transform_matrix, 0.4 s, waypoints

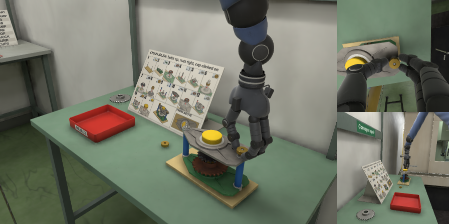R 161 -870 154, 0 0 -100, -81 -59 0, 27, tips 0 -24 176, 15 24 178, -15 26 178. Base. Camera -477 -731 562, 90 8 -44, 9 -100 0
matrix: 0.587 -0.810 0.000 0.161 -0.810 -0.587 0.004 -0.870 -0.004 -0.002 -1.000 0.154; gripper: 0.027; thumb: 0.000 -0.024 0.176; index: 0.015 0.024 0.178; middle: -0.015 0.026 0.178
base: 0.000 0.000 0.000

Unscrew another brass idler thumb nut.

matrix: -0.211 -0.978 -0.004 0.162 -0.978 0.211 0.005 -0.870 -0.004 0.005 -1.000 0.155; gripper: 0.033; thumb: 0.000 -0.028 0.177; index: 0.015 0.026 0.178; middle: -0.015 0.027 0.178
base: 0.000 0.000 -0.001
